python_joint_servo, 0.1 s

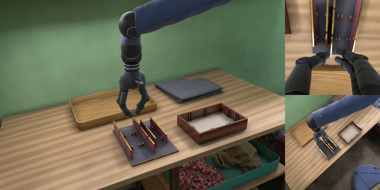R joints 106 -12 -116 70 -64 24 76, 782 311 97, 0 5 -100, -17 99 4, 14, tips 0 -19 176, 15 17 178, -15 17 178. Torso joints 625. Camera -89 453 579, 89 -19 -43, -23 -97 -6
arm.servo_j([1.853, -0.216, -2.022, 1.229, -1.121, 0.424, 1.324])
arm.gripper.move(0.014)
arm.move_thumb(0.000, -0.019, 0.176)
arm.move_index(0.015, 0.017, 0.178)
arm.move_middle(-0.015, 0.017, 0.178)
torso.move(0.625)

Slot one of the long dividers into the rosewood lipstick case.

arm.servo_j([1.842, -0.207, -2.020, 1.233, -1.113, 0.414, 1.330])
